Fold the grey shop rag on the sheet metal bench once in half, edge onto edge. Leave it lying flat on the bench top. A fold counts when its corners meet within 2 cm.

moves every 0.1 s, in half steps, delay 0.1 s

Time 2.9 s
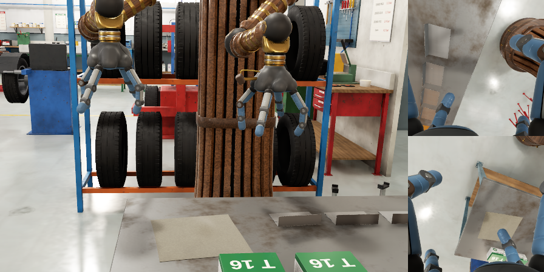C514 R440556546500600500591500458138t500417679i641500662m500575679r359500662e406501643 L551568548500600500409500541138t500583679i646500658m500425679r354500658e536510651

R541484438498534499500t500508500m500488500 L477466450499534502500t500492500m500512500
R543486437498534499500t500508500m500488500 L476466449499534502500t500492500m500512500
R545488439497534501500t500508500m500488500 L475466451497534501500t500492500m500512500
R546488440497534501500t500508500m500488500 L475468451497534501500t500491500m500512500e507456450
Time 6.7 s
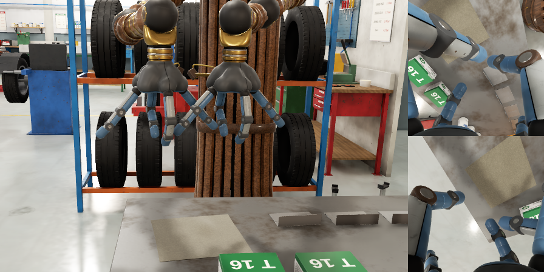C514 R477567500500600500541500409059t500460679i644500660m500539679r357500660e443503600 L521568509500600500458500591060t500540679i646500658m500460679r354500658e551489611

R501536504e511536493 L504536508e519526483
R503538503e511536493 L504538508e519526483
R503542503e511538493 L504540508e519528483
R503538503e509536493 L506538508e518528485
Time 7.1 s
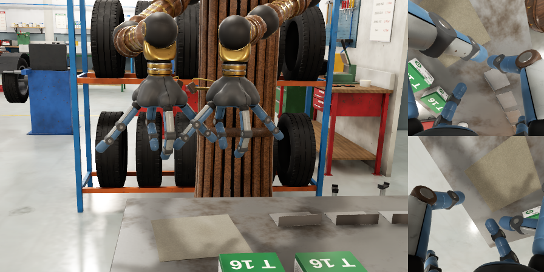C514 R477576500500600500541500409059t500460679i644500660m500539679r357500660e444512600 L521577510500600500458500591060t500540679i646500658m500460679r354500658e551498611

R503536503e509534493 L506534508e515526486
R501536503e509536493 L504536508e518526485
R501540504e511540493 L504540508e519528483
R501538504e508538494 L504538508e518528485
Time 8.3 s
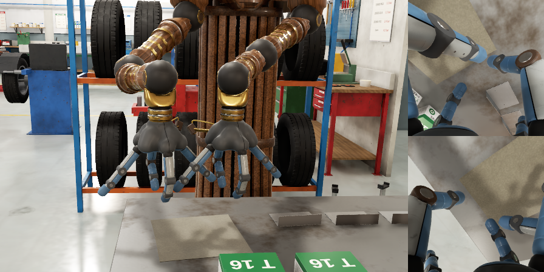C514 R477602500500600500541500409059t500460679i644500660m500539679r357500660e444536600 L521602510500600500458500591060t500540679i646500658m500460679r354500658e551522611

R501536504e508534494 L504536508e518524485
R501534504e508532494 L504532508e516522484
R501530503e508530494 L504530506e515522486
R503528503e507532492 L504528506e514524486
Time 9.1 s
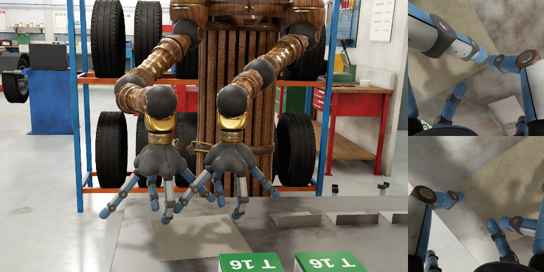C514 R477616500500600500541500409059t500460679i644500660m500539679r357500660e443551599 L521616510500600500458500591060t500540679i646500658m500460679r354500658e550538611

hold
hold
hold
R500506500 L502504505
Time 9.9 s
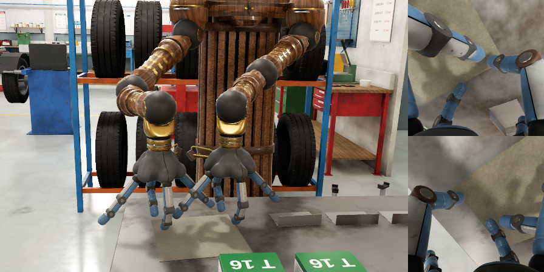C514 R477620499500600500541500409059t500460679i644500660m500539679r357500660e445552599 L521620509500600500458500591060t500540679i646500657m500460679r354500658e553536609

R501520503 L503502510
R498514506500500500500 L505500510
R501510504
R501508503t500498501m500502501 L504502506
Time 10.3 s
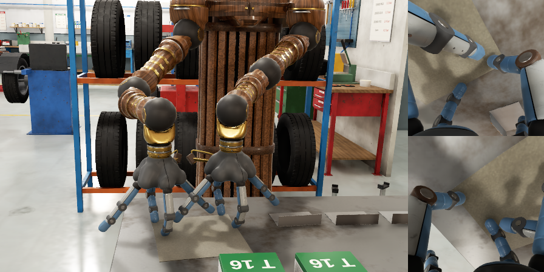C514 R477623499500600500542500409056t500462678i644500660m500538678r357500660e446553599 L521622509500600500458500591060t500540679i646500657m500460679r354500658e555536608

R501506503 L504502506
Rt500497502 L504500506
Rm500503502
Rm500504502
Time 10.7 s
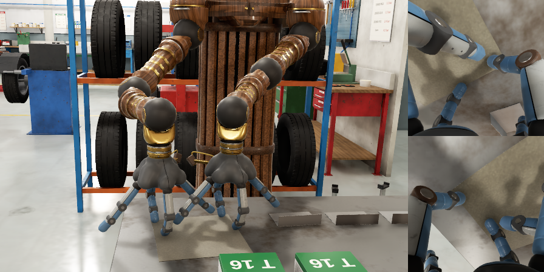C514 R477623499500600500542500409056t500462678i644500660m500538678r357500660e446553599 L521623509500600500458500591060t500540679i646500657m500460679r354500658e556535607

Rt500496502
hold
R501506504m500505502
R501504504 L504500508
Rt500496501 L503504510
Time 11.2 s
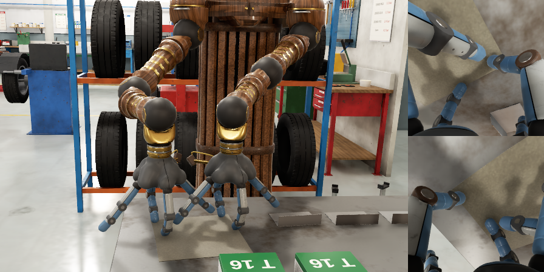C514 R477623499500600500542500409058t500461679i644500660m500539679r357500660e446553599 L521623509500600500458500591060t500540679i646500658m500460679r354500658e556535607

Rt500496501m500505502 L506504508
Rt500496501
R501504503 Lt500501501
L505502510500500500500
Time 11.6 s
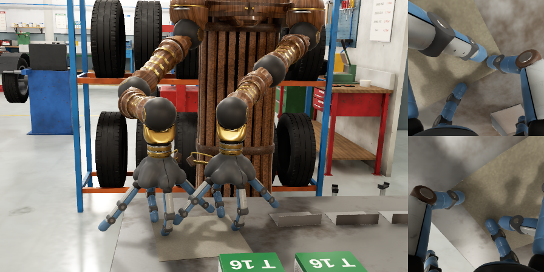C514 R477623499500600500542500409060t500460679i644500660m500540679r357500660e446553599 L521623509500600500458500591060t500539678i646500657m500460679r354500658e558534606

hold
hold
R500502506 L506504513
R498502512500502500500t500498501 L504502518
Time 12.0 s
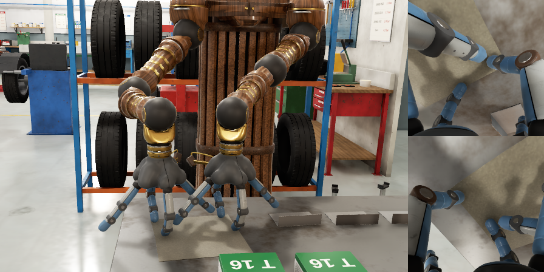C514 R477623499500600500542500409061t500459679i644500660m500540679r357500660e446553599 L521623509500600500458500591059t500539679i646500657m500460679r354500658e557534606

R496502518 L501502526t500502501
R495500526t500499500 L498502531
R495500532 L496500535
R494502534t500501499m500501500 L497502539
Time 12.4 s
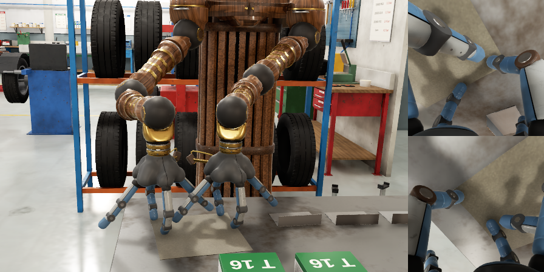C514 R476623502500600499541499409065t500458679i644500660m500543680r357500660e443556602 L521623513499600500458500591059t500539679i646500657m500460679r354500658e550541613

R494502534t500502500m500499500 L497502539
R494500534t500502500 L496502535t500502501
R496500530m500498500 L496502530t500502501
R496502522m500498500 L498502525
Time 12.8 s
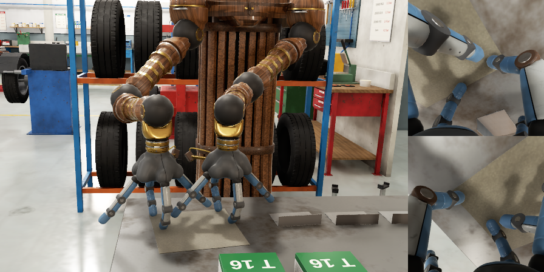C514 R474623510501600499541499409062t500460679i644500660m500542680r357500660e438561608 L519623520499600500458500591060t500539679i646500657m500460679r354500658e542550623

R497502516 L500504519
Rm500498500 L502504511
L502502507t500503501
R501500504m500498500
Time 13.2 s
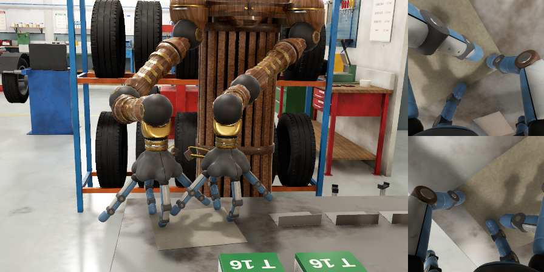C514 R474623511501600499541499409060t500460679i644500660m500540679r357500660e437562609 L519623522500600500458500591060t500539679i646500657m500460679r354500658e540552625

Rm500499500
hold
Rm500500499
R502498501 L502500505
R503490499501498503500 L501492503t500503500
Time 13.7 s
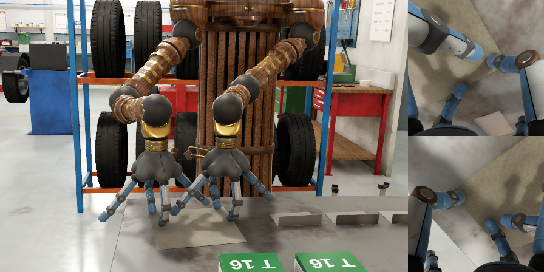C514 R474623511500600500541500409058t500460679i644500660m500539678r357500660e437562609 L519623522500600500458500591061t500540679i646500657m500460679r354500658e540552625

R504482495 L503486497499500497500
R507478486m500501501 L507480486t500500499
R509478475 L510480478t500498500
R509484467 L512484470
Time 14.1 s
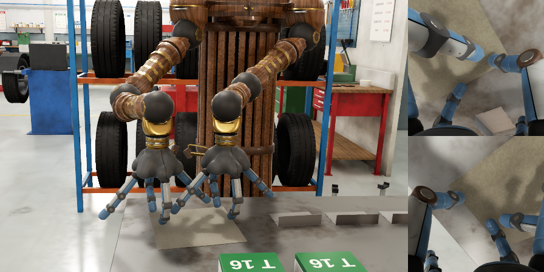C514 R474620509500600500542500409059t500460679i644500660m500540679r357500660e438560607 L519620520501600500458501591062t500542679i646500657m500460679r354500658e541550623

R512494466 L512492466
R509500467 L512500466t500499500
R507504473 L509504474
R506508483 L507506486
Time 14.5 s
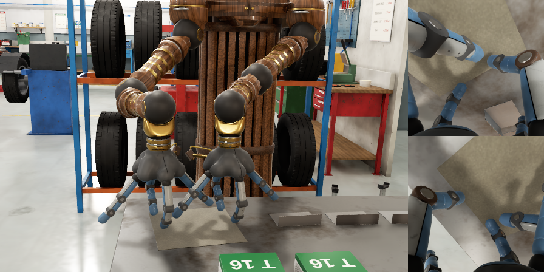C514 R476620500500600501542501409060t500460679i644500660m500540679r357500660e445554600 L521620511502600500458500591060t500540679i646500657m500460679r354500658e551539611

R505506493 L506506496
R502502501
hold
R501498503
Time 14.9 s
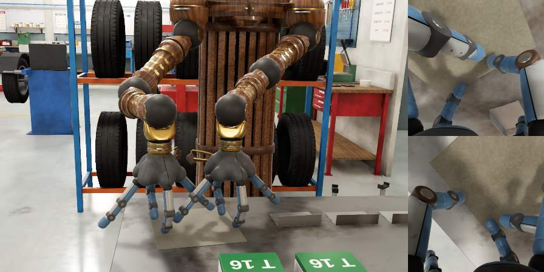C514 R477621499500600501542501409060t500460679i644500660m500540679r357500660e446553599 L521621509501600500459500591060t500540679i646500657m500460679r354500658e555536608

L506498508
R502500501 L507500509499500502500
R502508501500498500500 L509504512499498504500
R504512501 L508508513
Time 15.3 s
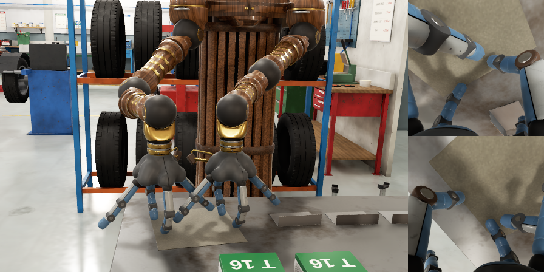C514 R477622498500600501543501409060t500460679i644500660m500540679r357500660e447553599 L522622509500600500458500591060t500540679i646500657m500460679r354500658e553538610

R503512503 L507506511500498500500
R501508504 L506502508
R501508504500500500500 L506502506
R501506504
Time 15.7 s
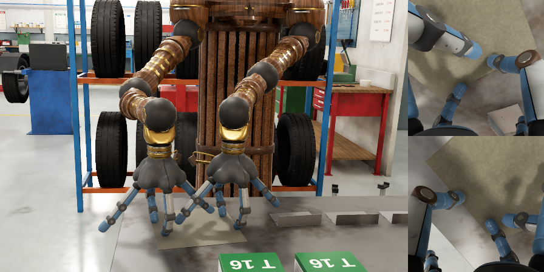C514 R477623498500600500543500410058t500460679i644500660m500539678r357500660e447554599 L522623510500600500457500590060t500540679i646500657m500460679r354500658e553539610

R501504504
Rm500502501 L502502505
hold
Rt500499500 L504502508
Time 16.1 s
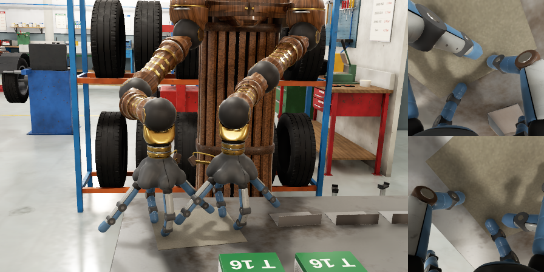C514 R477623498500600500543500410058t500461679i644500660m500539678r357500660e447554599 L522623510500600500457500590060t500539679i646500657m500461679r354500658e554539610

hold
Rm499502501
Lt500501500
Rm499503502
Rt500504500i502500498m500497501r497500497 Lt500496500m500504500
Rt500505500m500496501
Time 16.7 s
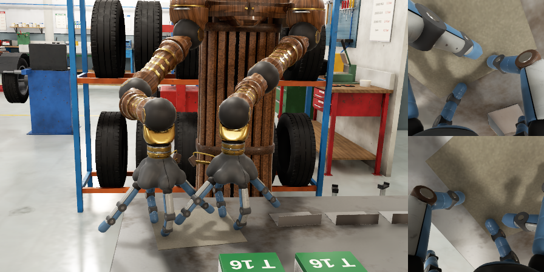C514 R477623498500600500543499410057t500461679i643500660m500538679r357500660e447554599 L522623510500600500457500590058t500539679i646500657m500461678r354500658e553539610

Rt500505500m500496500 Lt500496500m500504500
Rt500505500m500496500 Lt500496500m500504500
Rt500505500m500496500 L504500506t500496500m500504500
Rt500505500 Lt500496500
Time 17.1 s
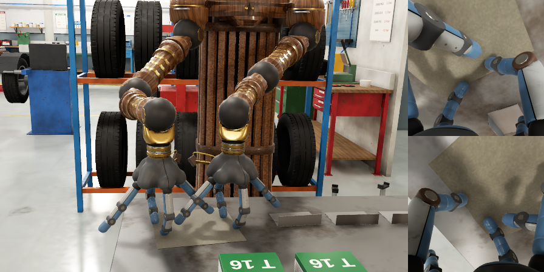C514 R477623498500600500543500410044t500468679i643500661m500532678r358500661e447554599 L522623510500600500457500590047t500533679i646500657m500467678r354500658e554539610

Rt500505500m500497501 Lt500496500m500504500
Rt500504500m500497501 Lt500496500
Rt500504500m500497501 Lt500496500m500504500
Rt500504500m500497501 L502502507t500496501m500504501
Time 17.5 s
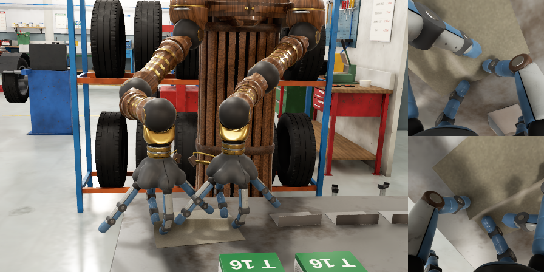C514 R477623498500600500543500410034t500474679i643500661m500527678r358500661e447554599 L522623510500600500457500590038t500528678i646500657m500471678r354500658e554539610

Rt500504500m500497501 Lt500496501
Rt500504500m499497501 Lt500496500m500504500
Rt500504500m499497501 L504502508t500495500m500505500
Rt500504500m500497501 Lt500495500m500505500
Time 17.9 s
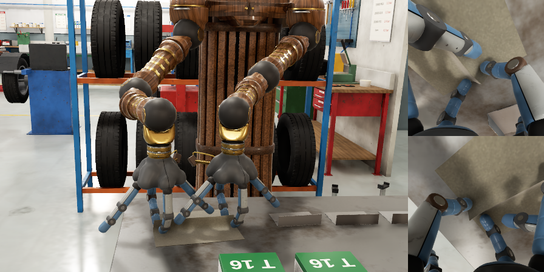C514 R477623498500600500543500410024t500478679i643500661m500523678r358500661e447554599 L522623510500600500457500590029t500523679i646500657m500475678r354500658e554539610

Rt500504500m500497501 L504500508t500496500m500504500
Rt500504500m500497501 Lt500495500m500504500
Rt500504500m500497501 L504502506t500496500m500504500
Rt500504500m500497501 Lt500496500m500504500
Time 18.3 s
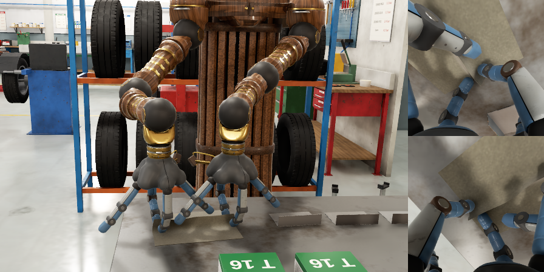C514 R477623498500600500543500410012t500484679i643500661m501516678r358500661e447554599 L522623510500600500457500590015t500515678i646500657m500481678r354500658e554539610

Rt500504500m499497501 Lt500496501m500504501
Rt500504500m499497501 Lt500496501m500504501
Rt500504500m499497501 Lt500496500m500504500
Rt500504500m500497501 Lt500495500m500505500
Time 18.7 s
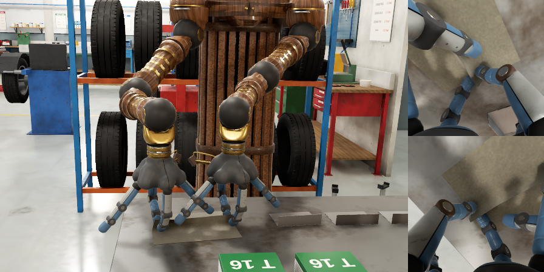C514 R477623498500600500543500410003t500489679i643500661m500511678r358500661e447554599 L522623510500600500457500590005t500511679i646500657m500486679r354500658e554539610

Rt500505500m500497501 L504502508t500495500m500505500
Rt500506499m500501500 Lt500495500m500505500
Rt500511494i502500498m500487492r497500498 Lt500495498m500506497
Rt500522485i499500501m500470479r501500501 Lt500483489i496500503m500524485r504500503
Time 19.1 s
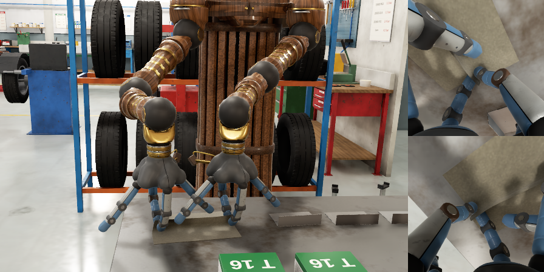C514 R477623498500600500543500410001t500491680i643500661m500511679r358500661e447554599 L522623510500600500457500590000t500508681i646500657m500488680r354500658e554539610

Rt500530477i495500504m500457466r505500504 Lt500472480i493500506m500538471r507500506
R503504503i493500506m500458466r508500506 Lt500468476i492500506m500544464r508500506
Ri492500506r508500506 L504502508i492500506r508500506
Ri493500505r508500506 Li492500506r508500506
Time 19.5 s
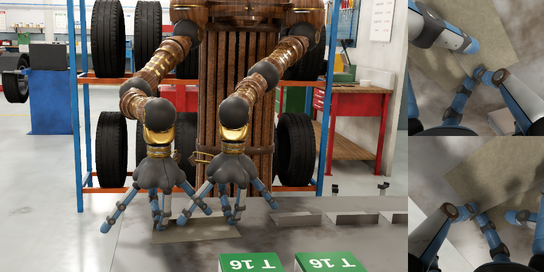C514 R477623498500600500543500410000t500492679i635500667m500510678r364500666e447554599 L522623510500600500457500590000t500507680i637500664m500489679r363500664e553539610

Ri495500503r508500505 Li492500505r508500505
Ri499500501r508500505 Li492500505r508500505
Rr506500504 Li492500505r508500505
R503496503i503500498r507500504 L504496508i492500505r508500505
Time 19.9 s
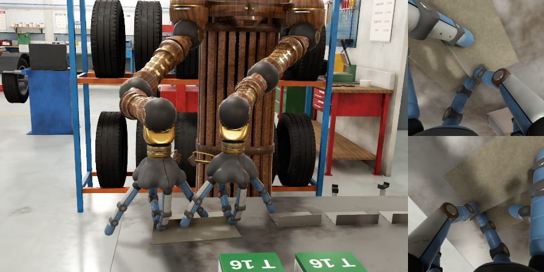C514 R477623498500600500543500410000t500492679i627500673m500510678r373500672e447554599 L522623510500600500457500590000t500507680i628500671m500489679r372500671e553539610

R503480503r505500503 L504480506i491500505r509500505
R502462501496500499500r502500501 L503462503496500499500i492500504r508500504
R503446497488500498500r502500501 L504446501488500498500i494500503
R504438495480500495500 L504440499482500496500i496500502r504500502
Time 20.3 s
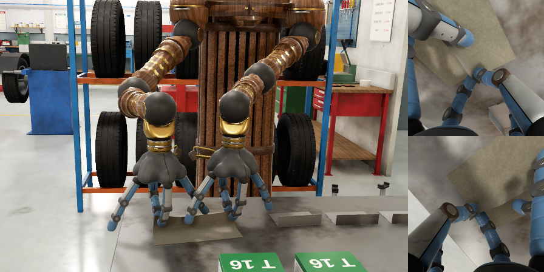C514 R477616497501600496543497410000t500491679i626500673m500510678r378500675e444553600 L523616509500600496457504590000t500507680i618500676m500489679r382500676e548542615

R504436489477500494500 L506436489477500492500
R506440477475500493500r501500500 L509440480475500491500
R512454472479500495500r501500500e488494504 L511452474479500493500
R510466476482500496500r502500500 L511468474483500494500
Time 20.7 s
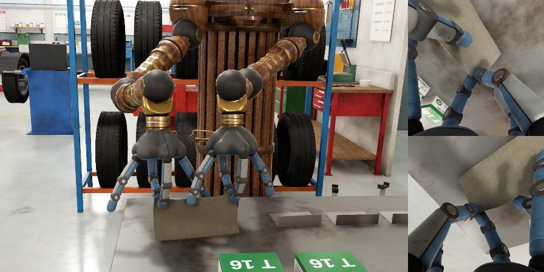C514 R478604492505598479542479412000t500492679i626500673m500510678r380500675e439554603 L524604504505598479458521588000t500507679i616500677m500489679r384500677e541546621

R507480486491500497500r503500501 L507482486489500496500
Rr504500502
R499498502498500499500r503500501
hold
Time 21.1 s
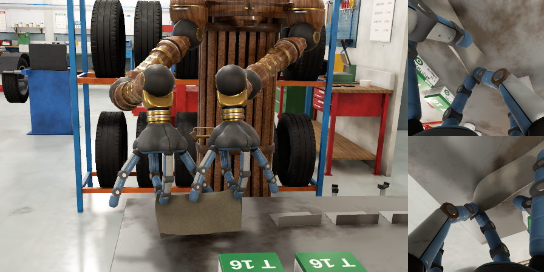C514 R479602490506597475542475413000t500492679i626500673m500510678r383500677e438554603 L525602502506597475458525587000t500507679i616500677m500490679r384500677e541547622

hold
hold
R503498503 L505498504
L507496505
